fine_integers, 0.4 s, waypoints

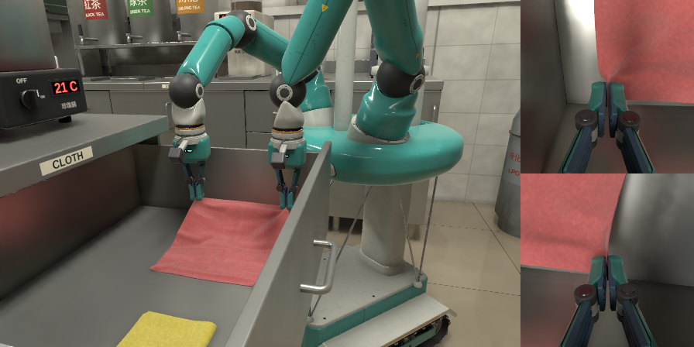R 553 71 686, -2 -1 -100, 82 -57 -1, 1. L 403 222 686, 0 -1 -100, 70 -71 1, 2. Camera 781 811 990, -45 -83 -32, -88 48 -3
55319,7054,68612,-27844,-14485,259,143,40251,22247,68604,29005,11910,21,195

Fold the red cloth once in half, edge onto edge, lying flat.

55647,7658,77324,-27745,-14559,-281,0,40627,22874,77266,29017,11915,-25,9
